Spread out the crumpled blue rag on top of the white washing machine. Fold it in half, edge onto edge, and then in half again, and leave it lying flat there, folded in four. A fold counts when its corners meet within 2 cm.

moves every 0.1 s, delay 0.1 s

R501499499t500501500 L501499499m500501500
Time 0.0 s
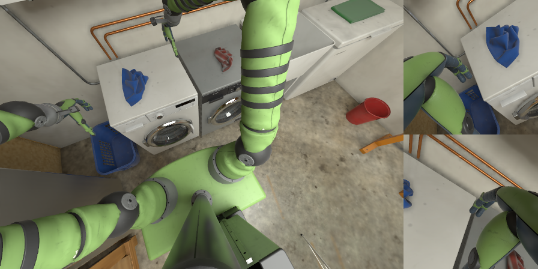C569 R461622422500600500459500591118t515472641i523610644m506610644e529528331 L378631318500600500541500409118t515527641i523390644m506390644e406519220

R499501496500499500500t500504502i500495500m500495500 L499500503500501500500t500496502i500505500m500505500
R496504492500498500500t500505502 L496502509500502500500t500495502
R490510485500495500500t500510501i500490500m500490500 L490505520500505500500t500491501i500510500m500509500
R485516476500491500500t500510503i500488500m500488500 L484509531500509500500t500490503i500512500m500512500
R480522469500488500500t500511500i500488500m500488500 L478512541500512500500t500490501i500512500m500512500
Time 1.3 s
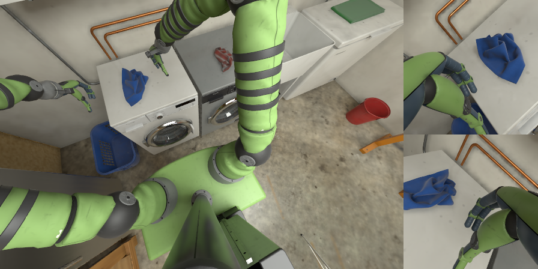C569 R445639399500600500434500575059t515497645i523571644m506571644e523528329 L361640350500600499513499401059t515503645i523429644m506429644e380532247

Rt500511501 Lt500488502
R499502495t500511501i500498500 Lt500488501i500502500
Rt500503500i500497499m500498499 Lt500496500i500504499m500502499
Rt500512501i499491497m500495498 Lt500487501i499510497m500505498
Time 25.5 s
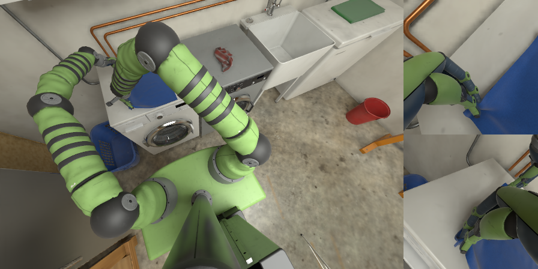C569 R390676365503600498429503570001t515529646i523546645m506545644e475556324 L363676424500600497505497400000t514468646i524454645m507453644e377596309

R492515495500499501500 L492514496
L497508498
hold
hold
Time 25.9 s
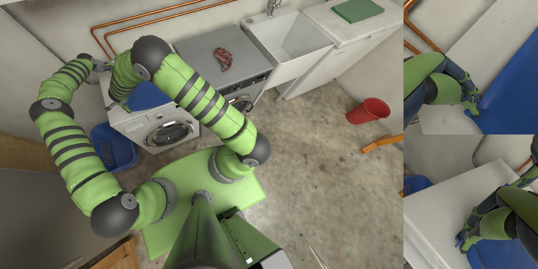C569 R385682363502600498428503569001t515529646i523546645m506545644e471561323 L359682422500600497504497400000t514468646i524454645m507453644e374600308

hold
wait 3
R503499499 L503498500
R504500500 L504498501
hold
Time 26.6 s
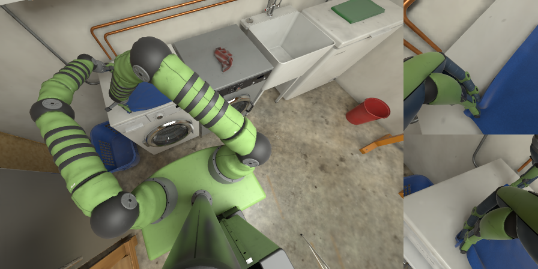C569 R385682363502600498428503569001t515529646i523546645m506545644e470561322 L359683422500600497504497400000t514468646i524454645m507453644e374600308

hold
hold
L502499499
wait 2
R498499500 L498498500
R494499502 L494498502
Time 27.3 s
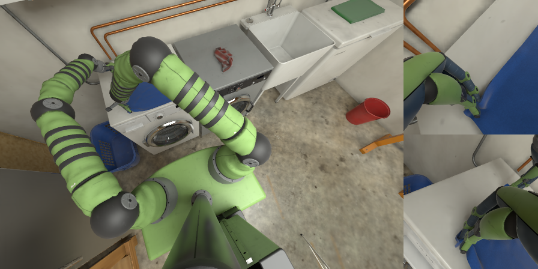C569 R386683363502600498428503569001t515529646i523546645m506545644e470561322 L359683423500600497504497400000t514468646i524454645m507453644e375600308

R488499504 L488499504
R484499505 L484499505
R484499506 L483499505
R486499504 L486499504
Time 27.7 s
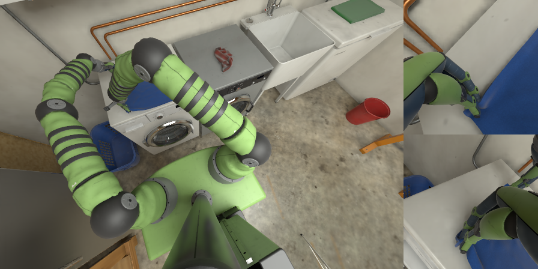C569 R383683364502600498428503569001t515529646i523546645m506545644e470563325 L356683424500600497504497400000t514468646i524454645m507453644e375603310

L491499502
R496499501i497489495 Lm499506497
Rt500510500i499496496m500501498 Lt502491500i498504497m499501498
Rt500498501i500508499m500511500 Lt501504500i499492498m500491499
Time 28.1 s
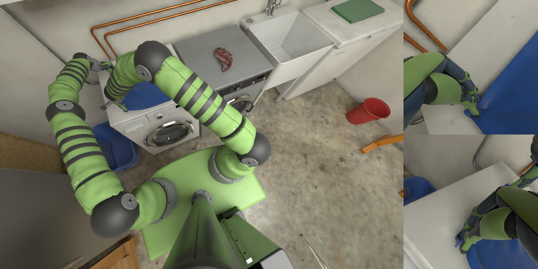C569 R379683366502600498428503569001t515529646i523546645m506545644e469566327 L352683425500600497504497400000t514468646i524454645m506453644e377607311

Rt500490500i500516499m500515499 Lt501512500i500485499m500485499
Rt500487500i499515500m500515500 Lt501515500i499485500m500485500
Ri500510500m500509500 Lm500492501
Rt500497500i500503500 Lt500504500i500497500
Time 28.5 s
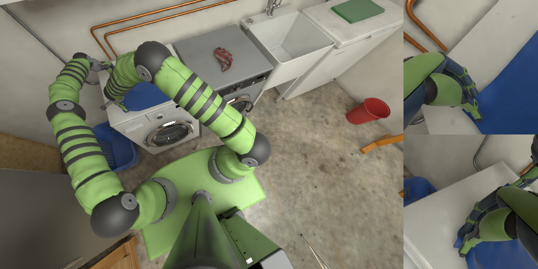C569 R379683366502600498428503569024t515521647i523561644m506560643e469567327 L352683425500600497504497400024t515478647i523440644m506439643e378607312

hold
hold
Rm500499500
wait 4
L501498498
hold
hold
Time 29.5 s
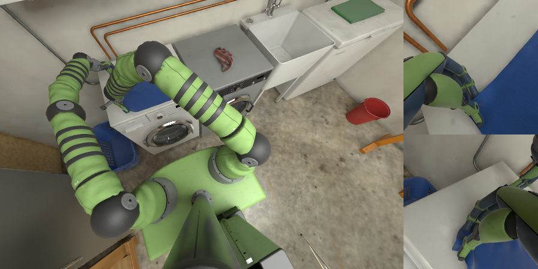C569 R379683366502600498428503569030t515518647i523564644m506563643e469567327 L352683425500600497504497400031t515482647i523437644m506436644e377607312

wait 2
R502491498 L501491499
R503482497m500501500 L499482498i500499500
R508468497 L498467495
R514458499t500499500i500501500m500502500 L497457490t500501500i500499500m500499500
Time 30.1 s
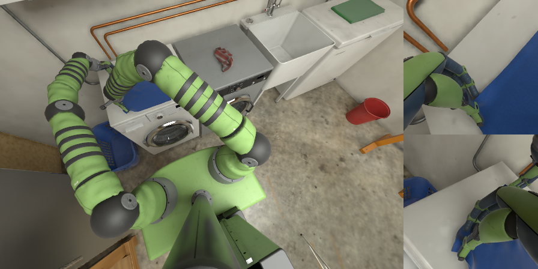C569 R379681365502600498428503569030t515518647i523564644m506563643e470566327 L352681425500600497504497400031t515482647i523436644m506436644e377606311

R527455504 L498454481
R539457511t500498500i500502500e539464513 L500457471t500502500i500499500m500498500
R551464517e544464515 L502463461
R559469522t500498500i500502500m500501500e548465516 L505468454i500498500
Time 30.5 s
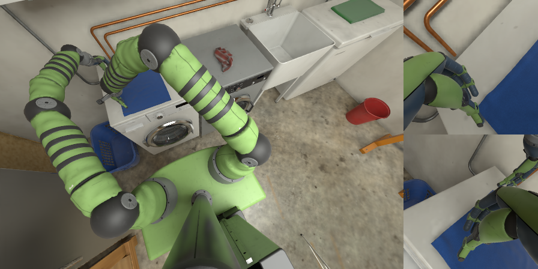C569 R385669366502600498428503569033t515517647i523565644m506565643e478556327 L351669421500600497504497400033t515483647i523435644m506435644e373595306

R564472524i500501500e549467513 L506472450t500501500
R566474525e550469512 L507474448
R566477526500501500500 L510477447500498499500e487453453
R566481528500504500500 L513481444500496500500e493452454
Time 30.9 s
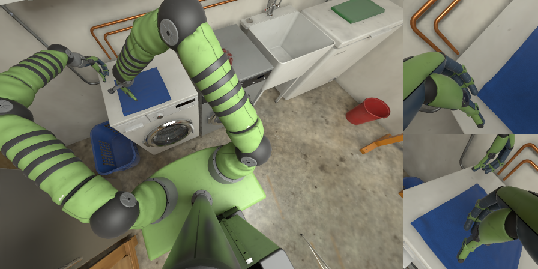C569 R403660373502600498428502569036t515515647i523566644m506566643e492544331 L352660407500600497504497400036t515485646i523433644m506434644e365578292

R566488531500507500500 L518487441500493500500e502448456
R566493533500510500500 L523493438500491500500e513443459
R566498535501512500500 L527497436501489500500
R565500535501513501500 L529500435501488500500
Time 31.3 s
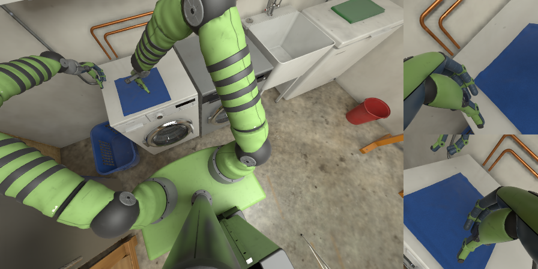C569 R422655382501600498432502573036t515515647i523566644m506566643e505537332 L356655390500600498510498401036t515485646i523433644m506434644e365561278

R562501533501513501500 L528501437501487500500
R557501530501512501500 L526501442501488500500
R549501526501510501500 L522500451501490499500e541460488
R538501520501508500500 L518500461501492499500e534470492
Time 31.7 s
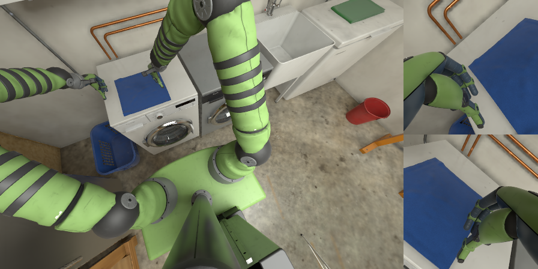C569 R441655393500600499442501581036t515515647i523566644m506566643e510533329 L363656371499600499523500403036t515485646i523433644m506434644e377542270

R526500513 L512500473
hold
hold
L503500497500499500500
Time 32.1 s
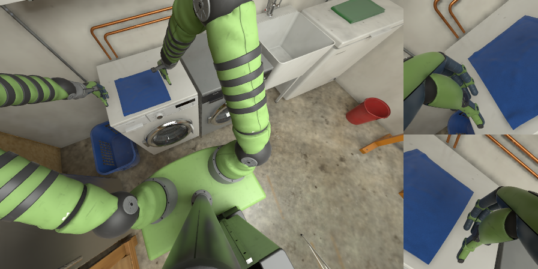C569 R450656398500600500448500585036t515515647i523566644m506566643e509532327 L368656361500600501529501404036t515485646i523433644m506434644e386535268

hold
hold
hold
hold
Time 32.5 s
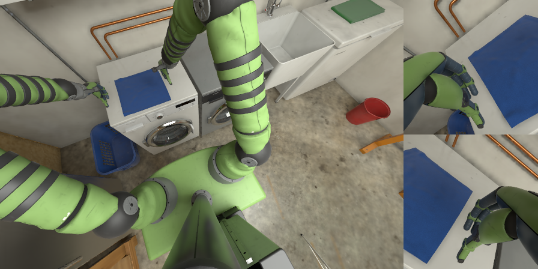C569 R451656399500600500448500585036t515515647i523566644m506566643e510532327 L368656361500600501530500404036t515485646i523433644m506434644e387534268

hold
hold
hold
R500500499 L500500500
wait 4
R499508496e471505484 L504506499499501500500
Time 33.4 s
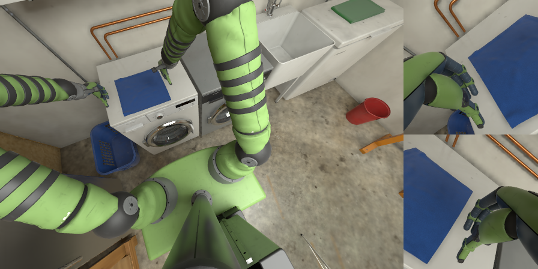C569 R451656399500600500448500585036t515515647i523566644m506566643e509532327 L368656361500600501530500405036t515485646i523433644m506434644e387534268

R496516493500499500500e448511472 L508515499
R492527489499498500500e427522461 L513527500499503500500
R489533487500497500500e425531463 L516536500499504500500
R488539485500497500500e429537468 L519542501499505500500
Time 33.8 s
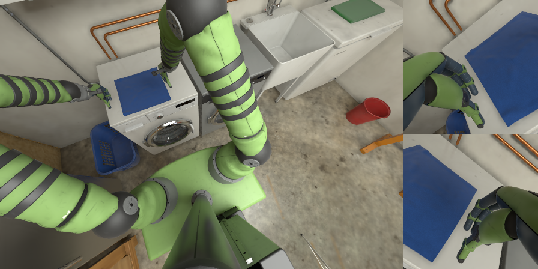C569 R449661396500600499447501585036t515515647i523566644m506566643e498534321 L370661361500600499528499404036t515485646i523433644m506434644e386536270

R487542484500497499500e437540475 L521543501499505500500
R487544484500497499500 L522544502500505499500
R488544484500497499500 L521543501500505499500
R491538487500497500500 L516537501500504499500
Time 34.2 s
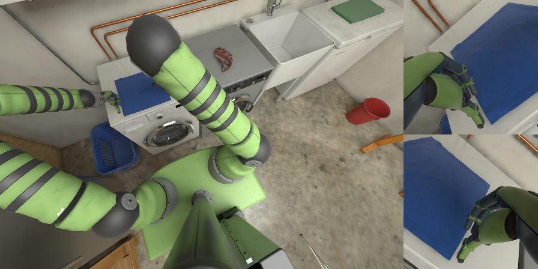C569 R445674392501600498444502583036t515515647i523566644m506566643e478545313 L376675361500600498523498403036t515485646i523433644m506434644e376545273

R494531491 L511530501500503500500
R498521495 L507520500
R500514498 L504514500
R500508499
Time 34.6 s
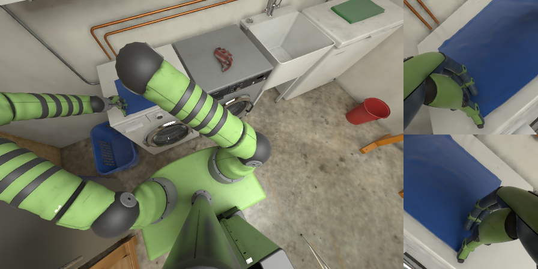C569 R443684389501600498442502582036t515515647i523566644m506566643e468555310 L379684362500600498520497402036t515485646i523433644m506434644e369555276

hold
Lm500499500
hold
Rt500502500i500498500m500499500 Lt500498500i500502500m500503500
Rt500505500i500496500m500496500 L501500499t500495500i500505500m500505500
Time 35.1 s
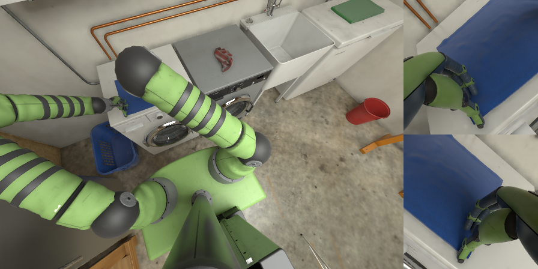C569 R443685389501600498442502582036t515515647i523566644m506566643e467557310 L379685362500600498520498402036t515485646i523434644m506434644e367557276

Ri500496500 Lm500505500
Rt500505500i500496500m500496500 Lt500495500i500505500m500505500
Rt500505500i500496500m500496500 Lt500495500i500505500m500505500
Rt500505500i500496500m500496500 Lt500495500i500505500m500505500
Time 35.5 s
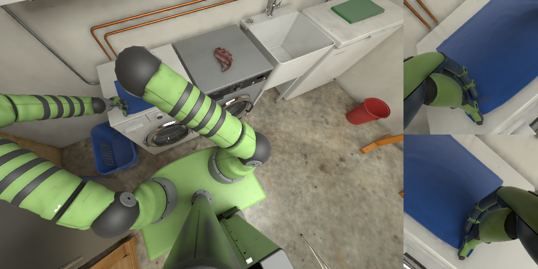C569 R442685389501600498442502582026t515520647i523561644m506561643e467557310 L379685362501600498520498402024t515479647i523440644m506441644e367557276

Rt500505500i500496500m500496501 Lt500495500i500505500m500505500
Rt500505500i500496501m500496501 Lt500495500i500505500m500505500
Rt500505500i500496500m500495500 Lt500495500i500505500m500505500
Rt500505500i500495500m500495500 Lt500495500i500505500m500505500
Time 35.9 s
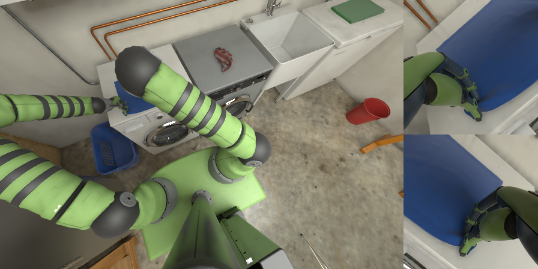C569 R442685389501600499442502582015t515526647i523556644m506556644e467557310 L379685362501600498520498402012t515474646i524446644m506447644e367557276

Rt500505500i500494500m500495500 Lt500496500i500505500m500505500
Ri500495500m500495500 Lt500496500i499505500m500505500
Rt500504500i500494500m500495500 Li499506500m500506500
Ri500494500m500495500 Lt501500500i500506500m500506500
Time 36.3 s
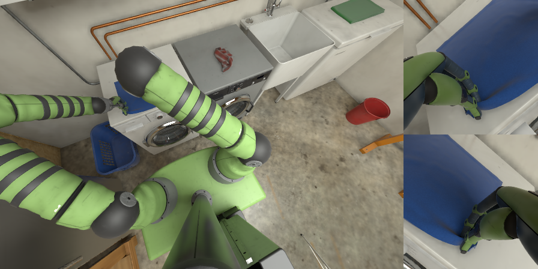C569 R442685389501600499442502582006t515529646i523550644m506550644e466557310 L379685362501600498520498402005t515472646i523451644m506452644e367557276

Ri500494500m500494500 Li500506499m500501499
Rt500499500i500498499m500494499 Lt500498500i499503499m500502499
Ri499499499m500493499 Lt500491500i498504497m499504498
Rt501506500i498495498m500498498 Lt501485500i497508496m499506498
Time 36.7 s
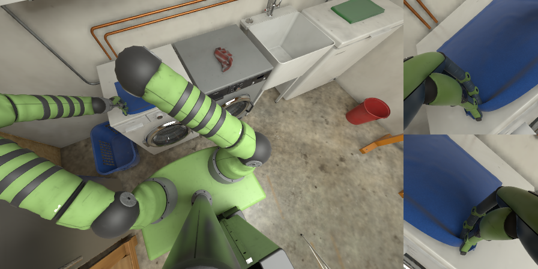C569 R442685389501600499442502582004t514527646i524546644m506546645e467557310 L379685362501600498520498402005t515474646i523455644m506454644e367557276

Rt501512500i498491497m499497498 Lt501483499i497509495m499506496
Rt501518499i497489495m499496496 Lm500506497
hold
Rm500495497
hold
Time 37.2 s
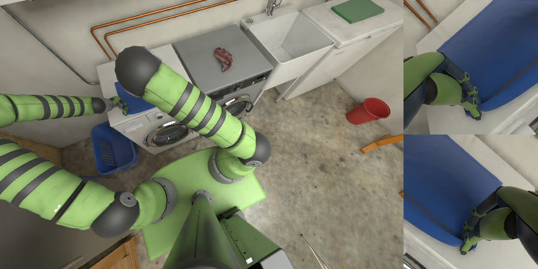C569 R442685389501600498442502582002t514528646i523545644m506545644e467557310 L379685362501600498520498402003t514472646i522455644m506454644e367557276

hold
R501493502 L499493503
R499485506499500500500e515486510 L498484506
R497473511e529474520 L495472512499500500500
R495463516499500499500e545465532 L495462516
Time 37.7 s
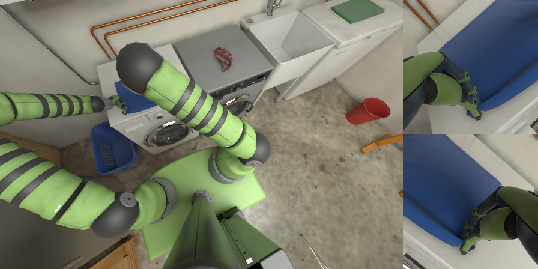C569 R442683390501600498442502582002t514528646i523545644m506546644e468556310 L379683362501600498520497402003t514472646i522455644m506454644e368556276

R493461518499500499500e558463543 L493460518
R492464521e556470543 L493464520e540473513
R492470521500499501500e530486523 L492470520e516489504
R492474520500499501500e501499500 L493476519500500500500e495502496
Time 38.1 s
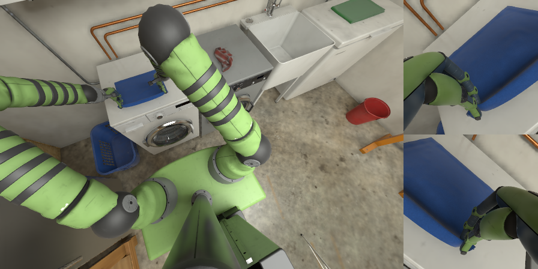C569 R440673395502600496442504582002t514528646i523545644m506546644e482546320 L376673368501600496520496402003t514472646i522455644m506454644e380546279

R493478518 L493478517
R491478520 L491479519499500499500
R487476531499500499500 L487475530498500499500
R481475544498500499500 L482475543
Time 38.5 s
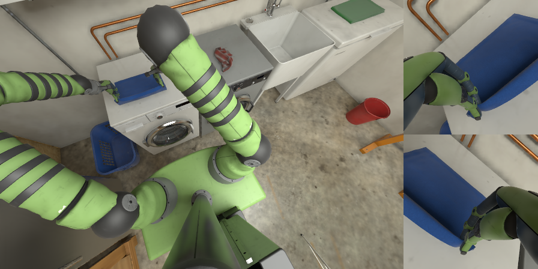C569 R437666402501600496442504581002t514528646i523545644m506546644e482545319 L374666374501600496520496402003t514472646i522455644m506454644e378547278

R476483553498499498500 L478483552498500498500
R475495557498499499500 L476495556498500498500
R475512558498499499500 L476511557498500498500
R476524556 L476523555
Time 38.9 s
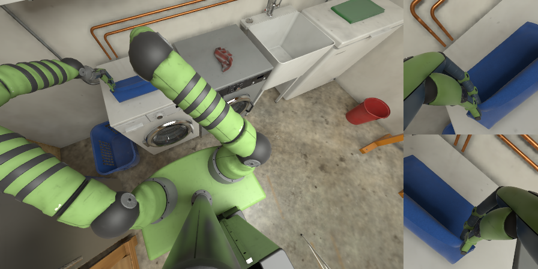C569 R430661417503600494441507580002t514528646i523545644m506545644e472557320 L367661389503600494520493402003t514472646i522455644m506454644e371557282

R478533549499499500500 L479533549
R482536541 L482535540500500500500
R487532529 L488531529
R492524519500500501500 L493523519
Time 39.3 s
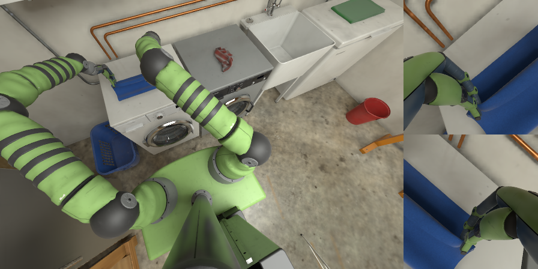C569 R423671432504600492441509580002t514528646i523545644m506545644e468576333 L361671404504600492520491402003t514472646i522455644m506454644e369574293

R496514510 L497514510
hold
hold
hold
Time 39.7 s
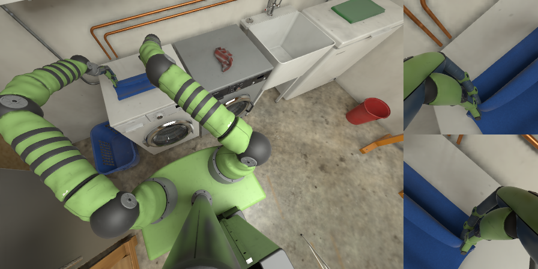C569 R421676436503600492441508580002t514528646i523545644m506545644e468584338 L359676408504600492520492402003t514472646i522455644m506454644e369582298

hold
hold
hold
R502498500
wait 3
R501501503 L500501504
R499504507 L499504508
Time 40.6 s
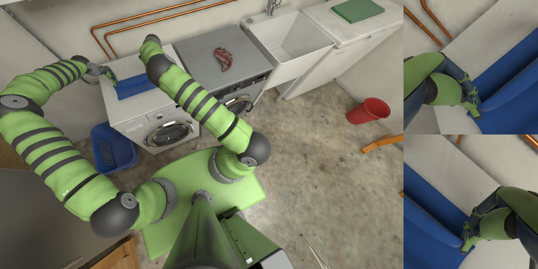C569 R421676436503600492441508580002t514528646i523545644m506545644e468584338 L359676408504600493520492402003t514472646i522455644m506454644e369582298

R498509513501500500500 L497508516
R496513518 L495511521
R496513518 L495512521
R497511516501500501500 L496511518
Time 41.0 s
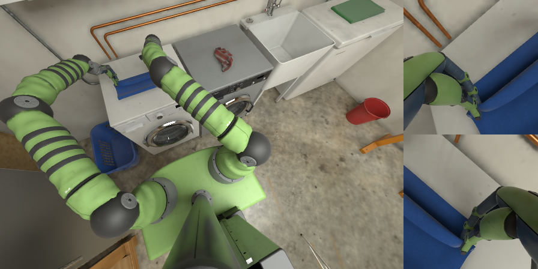C569 R420679440503600493441508580002t514528646i523545644m506545644e469588341 L358678413504600493520492402003t514472646i522455644m506454644e370587301

R498506510
hold
Rt501511500i499496497m500500498 L501500501t501489500i500504497m500501498
Rt501502500i500506499m500508499 Lt501498500i501494499m500493499
